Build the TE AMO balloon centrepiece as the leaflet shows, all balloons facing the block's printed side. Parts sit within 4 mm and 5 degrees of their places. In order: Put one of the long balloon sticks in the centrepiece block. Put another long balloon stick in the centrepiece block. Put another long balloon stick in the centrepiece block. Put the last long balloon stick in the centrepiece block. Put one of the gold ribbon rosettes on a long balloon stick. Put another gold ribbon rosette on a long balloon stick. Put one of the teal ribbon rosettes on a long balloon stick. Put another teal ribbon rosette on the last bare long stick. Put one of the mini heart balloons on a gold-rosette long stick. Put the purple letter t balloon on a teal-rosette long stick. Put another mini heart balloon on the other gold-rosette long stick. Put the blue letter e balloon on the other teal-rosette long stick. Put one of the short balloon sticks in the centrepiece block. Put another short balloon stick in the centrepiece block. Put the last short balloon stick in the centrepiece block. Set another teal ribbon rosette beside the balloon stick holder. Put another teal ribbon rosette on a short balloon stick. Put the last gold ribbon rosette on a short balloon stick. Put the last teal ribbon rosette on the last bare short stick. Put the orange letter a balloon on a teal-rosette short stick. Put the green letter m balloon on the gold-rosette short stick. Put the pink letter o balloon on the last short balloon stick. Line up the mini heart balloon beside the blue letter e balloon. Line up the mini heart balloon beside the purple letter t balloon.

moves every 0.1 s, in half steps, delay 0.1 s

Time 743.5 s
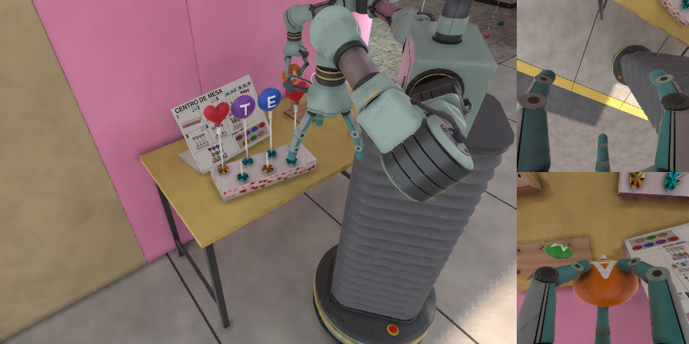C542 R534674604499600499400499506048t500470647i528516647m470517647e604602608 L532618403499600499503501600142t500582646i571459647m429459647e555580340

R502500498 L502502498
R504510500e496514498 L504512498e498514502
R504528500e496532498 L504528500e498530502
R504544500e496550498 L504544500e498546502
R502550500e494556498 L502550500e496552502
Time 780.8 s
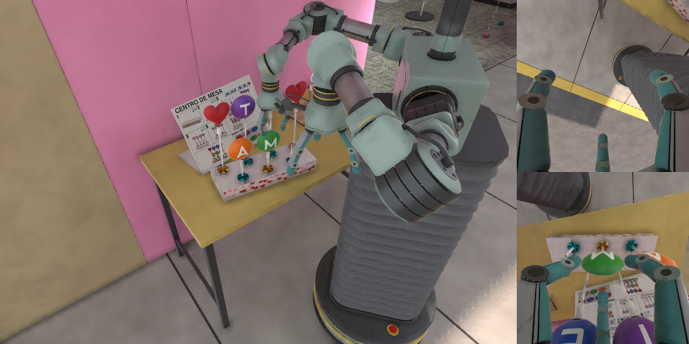C542 R505680511498600498401498512073t500456647i538522647m462522647e550604566 L531628403499600499503501600142t500582646i571459647m429459647e555590340

hold
R500514506504500500500t500498500i502501500m498501500
R499532510506502502500t500496500i503502500m497502500
R497548512508502501500
R497554512506502504500t500498500
R499552508
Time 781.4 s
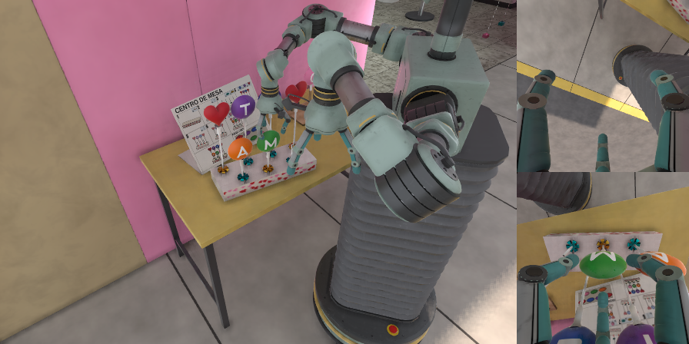C542 R505685513498600501401497512079t500452647i541524647m459524647e549606565 L531628403499600499503501600142t500582646i571459647m429459647e555590340

R502550506
R502546502
R504544502
R504530500
Rm499500500
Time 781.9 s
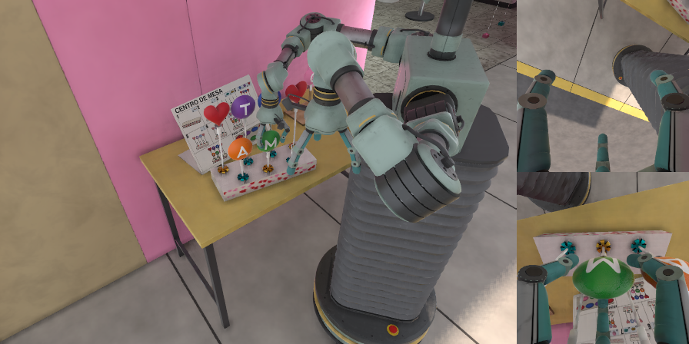C542 R504695513497600502401496513079t500452647i541524647m459524647e548613565 L531628403499600499503501600142t500582646i571459647m429459647e555590340

hold
R502500502t500504500i496498500m504498500
Rt500505500i496497500m504497500
Rt500505500i496497500m504497500
Rt500505500i496497500m504497500
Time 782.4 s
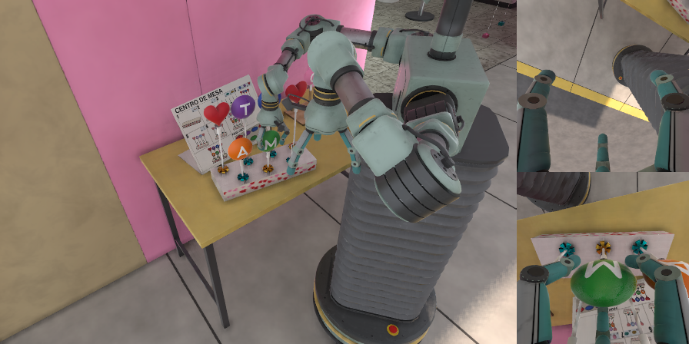C542 R504697513497600502401496513072t500456647i538522647m462522647e548615564 L531628403499600499503501600142t500582646i571459647m429459647e555590340

Rt500505500i495498500m505498500
Rt500505500i495498500m505498500
Rt500505500i495498500m505497500
Rt500505500i495497500m505497500
Rt500505500i495497500m505497500
